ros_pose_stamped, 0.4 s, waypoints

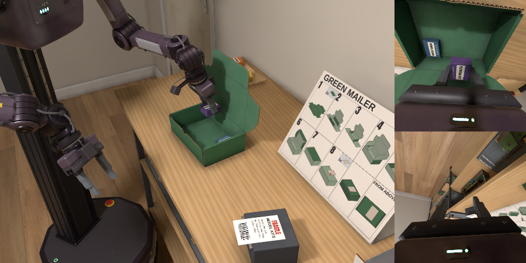R 433 -254 139, 58 0 -82, 0 100 0, 60. L 505 218 116, 16 26 -95, -85 52 0, 45. Base. Camera 1059 -793 860, -42 69 -59, 88 48 -6
right_pose: {position: {x: 0.4334, y: -0.2544, z: 0.1393}, orientation: {x: 0.000, y: 0.953, z: -0.001, w: 0.302}}
right_gripper: {position: 0.0599}
left_pose: {position: {x: 0.5050, y: 0.2180, z: 0.1164}, orientation: {x: -0.482, y: 0.862, z: 0.077, w: 0.136}}
left_gripper: {position: 0.0445}
base: {forward: 0.0000, left: 0.0000, turn_left: 0.000}

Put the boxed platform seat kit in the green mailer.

right_pose: {position: {x: 0.4336, y: -0.2546, z: 0.1390}, orientation: {x: -0.007, y: 0.953, z: 0.000, w: 0.302}}
left_pose: {position: {x: 0.5334, y: 0.2054, z: 0.1188}, orientation: {x: -0.478, y: 0.864, z: 0.077, w: 0.140}}
left_gripper: {position: 0.0405}
base: {forward: 0.0001, left: -0.0001, turn_left: 0.000}
